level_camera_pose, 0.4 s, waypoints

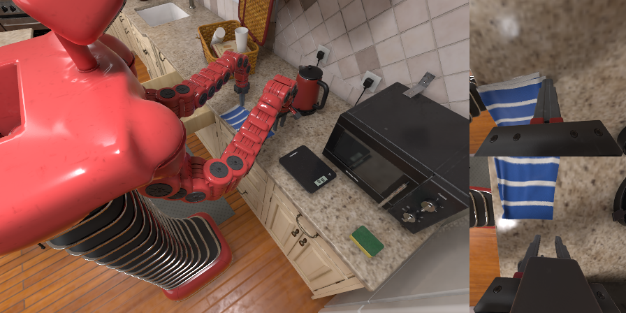R 181 772 733, 1 99 12, 84 -7 54, 30. L 11 857 1004, 0 100 0, 84 0 55, 0. Camera 1811, -3 81 59, 100 4 0
R545693433501599512584493554030 L503714501500600500584500555000

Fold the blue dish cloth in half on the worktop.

R545693434501599512584493554030 L502713501500600500585500552000
